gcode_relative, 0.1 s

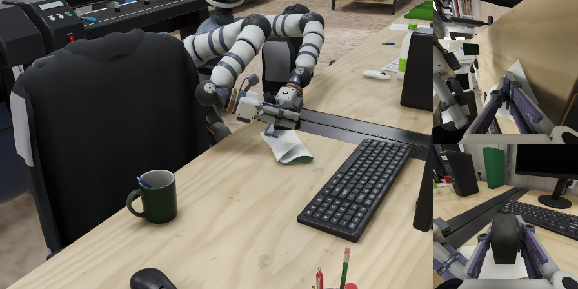R 500 -315 104, 81 51 -31, 53 -85 0, 31. L 420 -265 18, 6 -89 -45, -3 45 -90, 0. Camera 982 -1301 594, -53 71 -46, 81 58 -4

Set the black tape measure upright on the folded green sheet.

T1 G91 G1 X1.0 Y-1.0 Z-10.7 A0.0 B0.0 C0.0 S0.0
